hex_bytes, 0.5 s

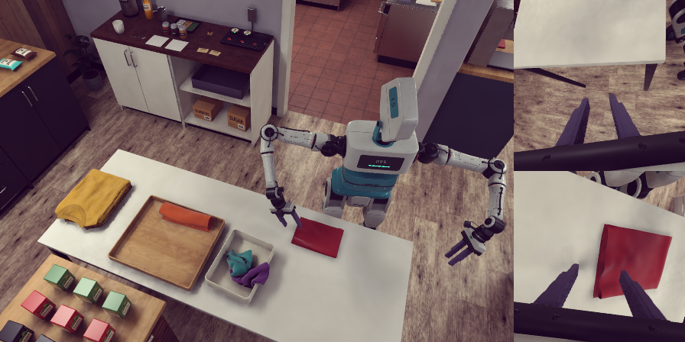R 184 1669 1006, 43 89 -17, 82 -46 -33, 79. L 914 1581 759, -47 85 -22, 12 31 94, 38. Base. Camera 1721, 0 77 64, 100 1 0

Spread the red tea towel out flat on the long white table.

82CBEB91DAC48127EE8C3800800800800800800B36800800800
